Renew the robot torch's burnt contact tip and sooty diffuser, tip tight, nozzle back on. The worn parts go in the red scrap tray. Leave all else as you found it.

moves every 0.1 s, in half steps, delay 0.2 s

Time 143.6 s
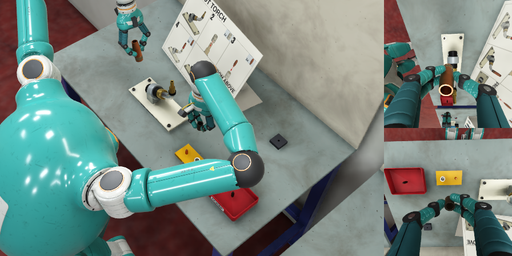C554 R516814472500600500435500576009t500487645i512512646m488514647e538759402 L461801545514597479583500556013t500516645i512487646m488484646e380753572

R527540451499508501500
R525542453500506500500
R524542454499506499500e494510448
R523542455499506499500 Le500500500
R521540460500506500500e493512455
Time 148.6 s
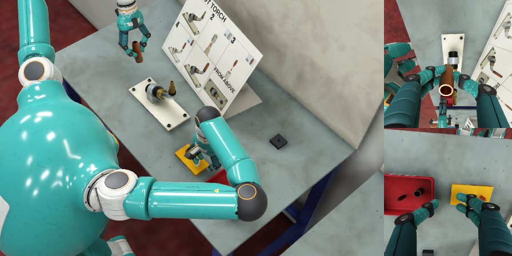C554 R516838463500600500425500566031t500476645i512524647m488524647e540769394 L462800546514597479583500556013t500516645i512488646m488484646e380754572

R489518520
R495518509
hold
hold
hold
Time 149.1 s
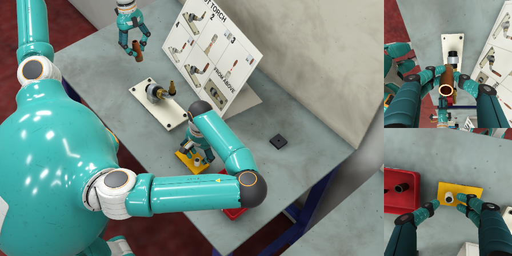C554 R512843468500600500422500562031t500476645i512524647m488524647e541772399 L461801546514597479583500556013t500516645i512488646m488484646e380753572

R500506500
R500512500i500499500m500499500
R500516497
R500518497
R499518499t500504499i500496499m500496499
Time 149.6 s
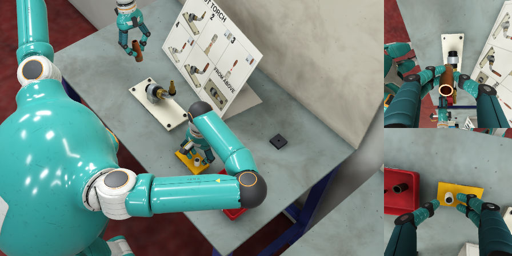C554 R512845467500600500422500562031t500476645i512524647m488523647e541774399 L461801545514597479583500556013t500516645i512488646m488484646e380753572

R499518501t500502500i500498500m500498500
R500514500t500504499i500496499m500497499
R500510500t500499500i500499500m500501500
Rt500500501i500501500m500501500
Rt500499501m500501501
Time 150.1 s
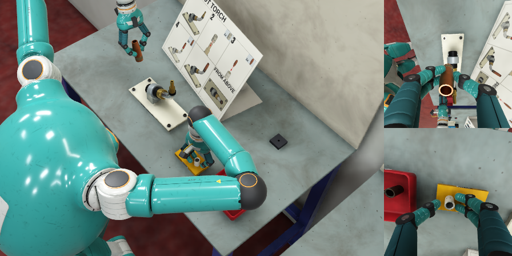C554 R512849467500600500422500562024t500479645i512520646m488520646e541776399 L461801546514597479583500556013t500516645i512488646m488484646e380753572

Rt500503500i500496500m500497500
R500500500t500505500m500495500
Rt500505500m500495500
Rt500505500i500495500m500495500
Rt500505500i500496500m500495500
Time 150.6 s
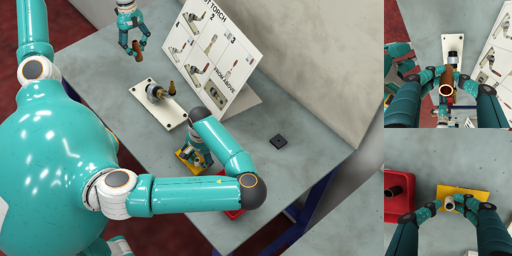C554 R512849467500600500422500562018t500482645i512517646m488518647e541776400 L461801545514597479583500556013t500516645i512488646m488484646e380753572

Rt500505500i500496500m500495500
Rt500502500i500495500m500495500
Rt500499500m500500499
Rt500502499i500499500m500498499
Rt500508497i500498499m500495498
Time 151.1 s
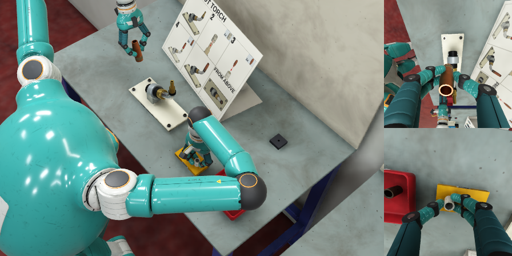C554 R512849467500600500422500562011t500484646i512512647m488514647e541776400 L461801545514597479583500556013t500516645i512488646m488484646e380753572

Rt500513495i500495497m500491497
Rt500511496
Ri500494497
Rm500491497
hold
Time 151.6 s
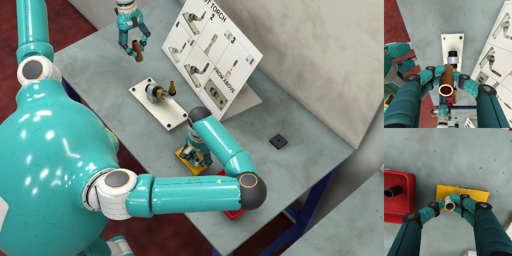C554 R512849467500600500422500562008t500487645i512512646m488514647e541776400 L461801545514597479583500556013t500516645i512488646m488484646e380753572

R500498500i500494498m500490497
R500490500t500510496
R499480501
R499474501i500493498
R500472500i500493497m500490496
